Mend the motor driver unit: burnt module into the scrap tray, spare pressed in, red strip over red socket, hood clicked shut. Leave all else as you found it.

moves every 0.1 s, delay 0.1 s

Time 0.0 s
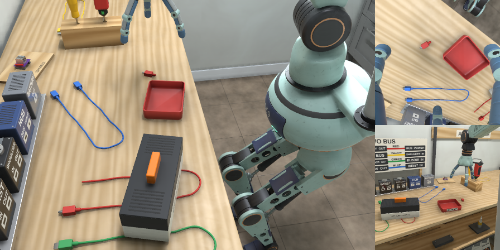C543 R481605450500600500519500402142t500418647i571541647m429541647e563512449

hold
R501499494500498500500
R501498485500494500500
R502498476500490500500
R502498469500487500500
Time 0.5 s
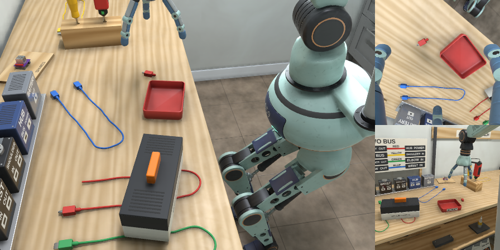C543 R482605445500600500525500403142t500418647i571541647m429541647e563512448

R503497464500485500500
R503496462500484500500
R503495460499484500500
R502495460499484500500
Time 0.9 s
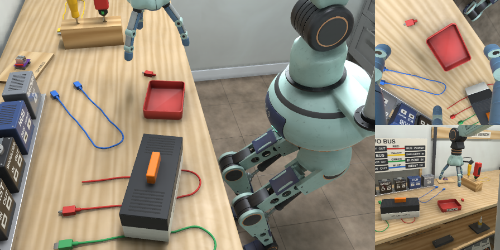C543 R483603429500600501546501411142t500418647i571541647m429541647e563512447

R502496461499484500500
R503496461499483500500
R503497461499483499500
R503497462499484500500
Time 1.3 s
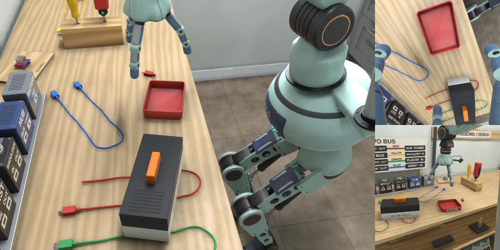C543 R484601412500600500567500426142t500418647i571541647m429541647e561512444

R503497462500484500500
R503496461500484500500
R503496462499485500500
R503496467499486500500
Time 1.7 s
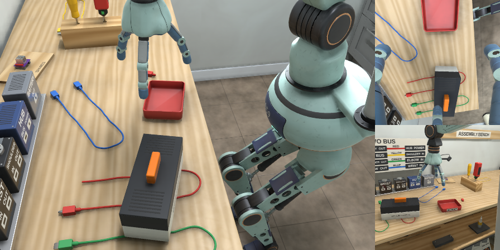C543 R485600395500600501583501444142t500418647i571541647m429541647e557514440

R503497472499488500500
R502498478499491500500
R501499487499495500500
hold
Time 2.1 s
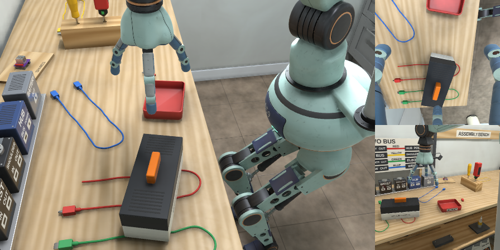C543 R486599384500600500591500458142t500418647i571541647m429541647e554516435

hold
R500500501500500500500
R500500500
R500500498500499500500t500507500i494497500m506497500
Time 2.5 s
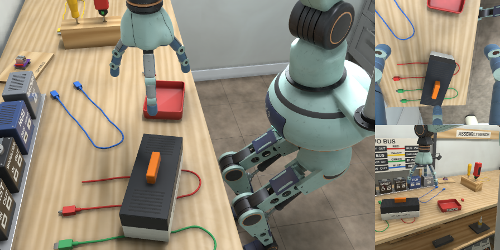C543 R487598383500600500591500459142t500418647i571541647m429541647e554516435

R501500491500497500500t500512500i490494500m510494500
R502501484500496500500t500511500i490494500m510494500
R503504477500494500500t500509499i491495499m509495499
R503505473500492500500t500506500i491495500m509495500
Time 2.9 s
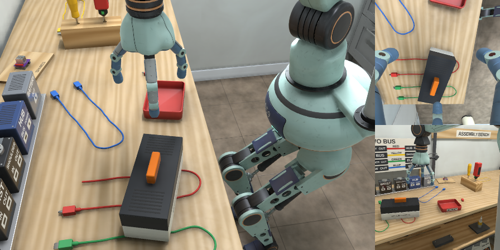C543 R487599379500600500593500463123t500430647i560535647m440535647e553517433

R503506471500491500500t500505500i490495500m510495500
R503506470500491500500t500505500i490494500m510494500
R504506470500491500500t500507500i490494500m510494500
R504507469499491500500t500508500i490494500m510494500
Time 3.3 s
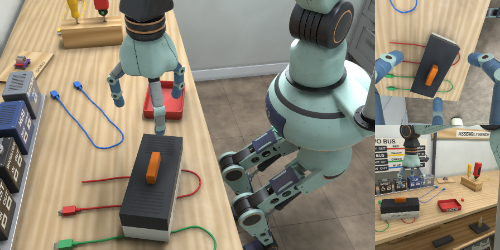C543 R488601366500600501597500476101t500437647i549528647m451528647e550521426

R503511472499492500500t500508500i490494500m510494500
R502516476500494500500t500508500i491495500m509495500
R501520483500496500500t500508500i496497500m504497500
R501522490t500509500i497498500m503498500
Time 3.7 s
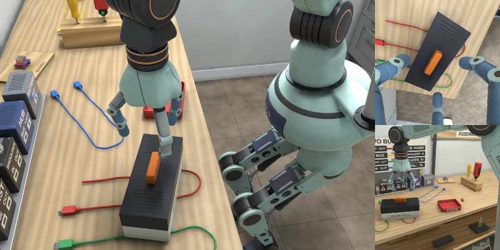C543 R490607354500600501599500487077t500447647i538522647m462522647e546525418

R501519495499500500500m501499500
R501515497t500508499i487493497m513493497
R500507498t500505500i499500500m501500500
R500502500t500510498i489494497m511494497
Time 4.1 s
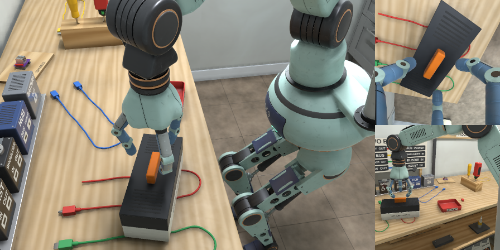C543 R490615352500600500599500488061t500457646i531518646m469518646e545528415

Rt500501500i505503501m495503501
hold
hold
R500509499t500504501i497498501m504498501
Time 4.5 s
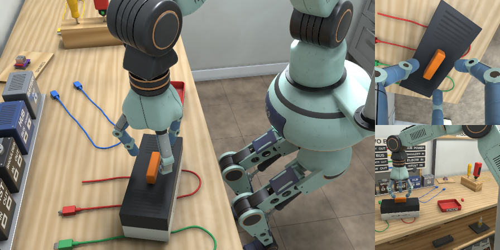C543 R490615352500600500599500488062t500460646i533519646m467519646e545528415

R500518499t500504500i496498500m504498500
R500521499t500505500i496497500m504497500
R500519500t500505500i496498500m503498500
R500511501t500507498i491494497m510494497
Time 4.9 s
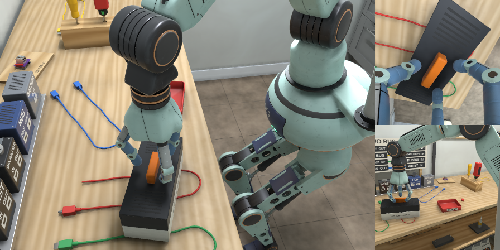C543 R490622351500600500599500488054t500464646i530517647m470517647e543529414

Rt500503500i498499500m502499500
R500500500t500508498i489494497m511494497
Rt500499501i503502501m497502501
Rt500503501i498499501m502499501
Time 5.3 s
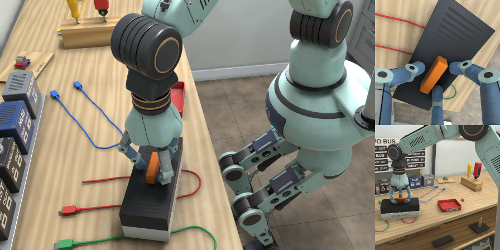C543 R490624352500600500599500488037t500472645i522513645m478513645e543530413

Rt500502502i499499502m501499502
Ri497498501m503498501
Rt500505500i496498500m504498500
Rt500506500i495497500m505497500
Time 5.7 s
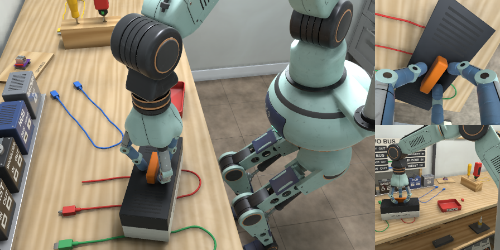C543 R490624352500600500599500488035t500474647i522512647m478512647e543530413

Rt500506500i495497500m505497500
Rt500506500i495497500m505497500
Rt500501500i495497500m505497500
Rt500500499i495497500m505497500
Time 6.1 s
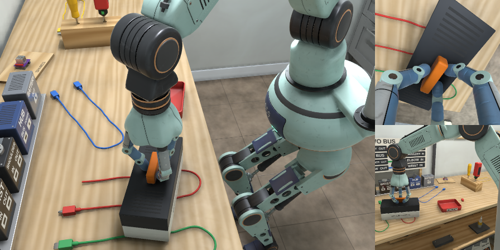C543 R490624352500600500599500488023t500479648i516509647m484509647e543530413

Ri495497500m503498500
Ri494497499m500500499
Ri494496499
Ri494496499
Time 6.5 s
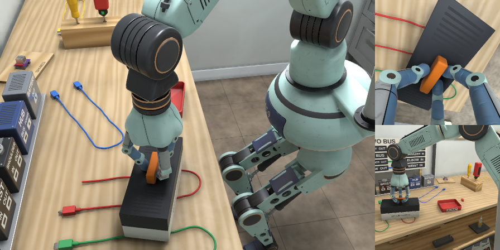C543 R490624352500600500599500488019t500478647i512508647m486508647e543530413

Ri494496499
Ri494495499
Rt500502499i497497498m501499500
Rt500513494i484489488m514491492
Rt500524488i472482476m527484481
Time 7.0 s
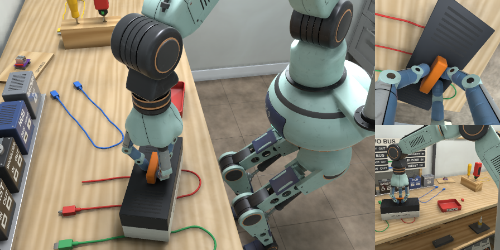C543 R490624352500600500599500488017t500478647i508507648m486509646e543530413

Rt500530482i467478466m532481472
Rt500530482i471478470m527482476
Rm526482477
Ri472478471m527482475
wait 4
R500498500
Ri473477472
hold
hold
R499497500
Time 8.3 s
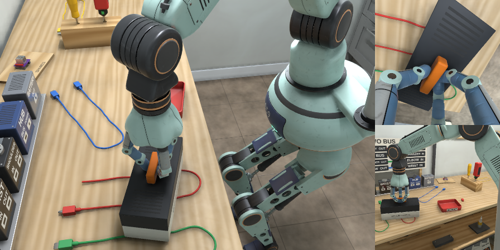C543 R490624352500600500599500488008t500480646i503506645m493506643e543530413

R499496500
R499496501
R500496501
R500495500t500530481i474476472
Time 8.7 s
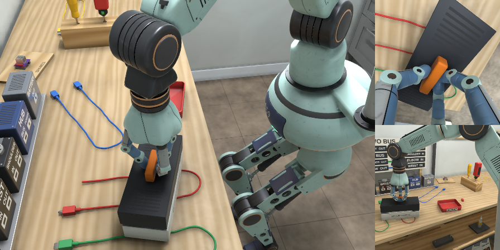C543 R490622352500600500599500488008t500480646i503506645m493506643e543530414

R500495499
R500496500
R500495501t500530482i470479469
R500495500
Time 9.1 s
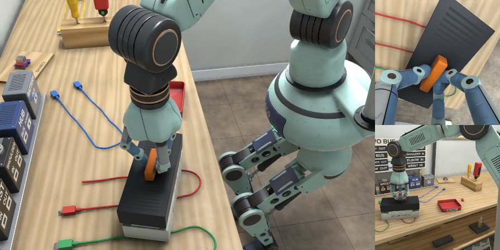C543 R490620352500600500599500488007t500480646i503506645m493506643e543529414

R500495500
R500496500
R500496500
R500497499
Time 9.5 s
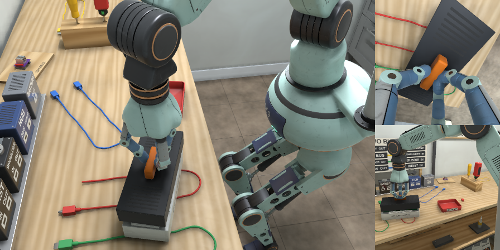C543 R490619352500600500599500488008t500480646i503506645m493506643e544529414

R500497500
hold
hold
hold
hold
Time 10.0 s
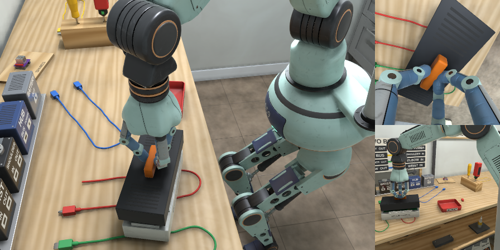C543 R490618352500600500599500488008t500480646i503506645m493506643e544529415

hold
R501500500
R501501500
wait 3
R500496500
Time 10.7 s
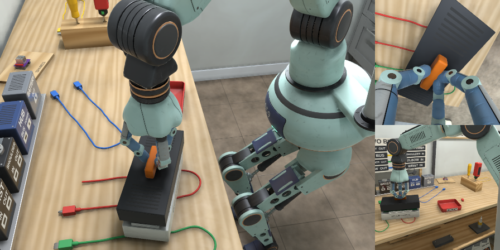C543 R490618352500600500599500488008t500480646i503506645m493506643e544528415

R500493500
R500489500
R500487500
R500486500
